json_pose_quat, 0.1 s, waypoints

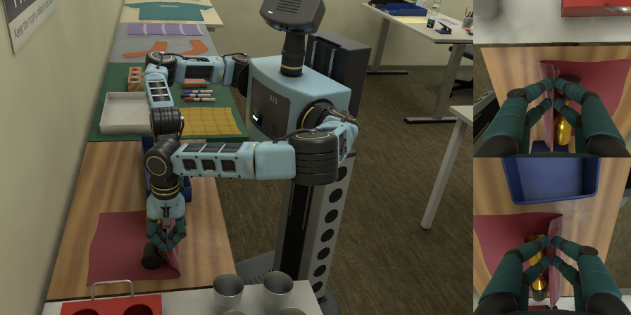R 437 33 88, -1 0 -100, -94 35 1, 0, tips 18 -9 131, 19 5 131, -19 6 131, -19 -9 131. L 502 204 89, -1 0 -100, 94 -35 -1, 0, tips 19 10 132, 19 -5 132, -19 -7 132, -19 9 132. Base. Camera 767 941 767, -44 -74 -50, -88 48 6
{"right": {"position": [0.437, 0.033, 0.088], "rotation": [0.002, 0.570, -0.821, -0.003], "gripper": 0.000, "thumb": [0.018, -0.009, 0.131], "index": [0.019, 0.005, 0.131], "middle": [-0.019, 0.006, 0.131], "ring": [-0.019, -0.009, 0.131]}, "left": {"position": [0.502, 0.204, 0.089], "rotation": [0.003, -0.820, -0.572, 0.004], "gripper": 0.000, "thumb": [0.019, 0.010, 0.132], "index": [0.019, -0.005, 0.132], "middle": [-0.019, -0.007, 0.132], "ring": [-0.019, 0.009, 0.132]}, "base": [0.000, 0.000, 0.000]}

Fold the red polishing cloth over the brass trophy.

{"right": {"position": [0.462, 0.023, 0.087], "rotation": [-0.001, 0.570, -0.822, 0.000], "thumb": [0.019, 0.013, 0.119], "index": [0.019, -0.025, 0.110], "middle": [-0.019, -0.026, 0.110], "ring": [-0.019, 0.023, 0.111]}, "left": {"position": [0.530, 0.193, 0.088], "rotation": [0.000, -0.820, -0.572, 0.000], "thumb": [0.019, -0.003, 0.126], "index": [0.019, 0.013, 0.122], "middle": [-0.019, 0.012, 0.122], "ring": [-0.019, -0.011, 0.122]}}
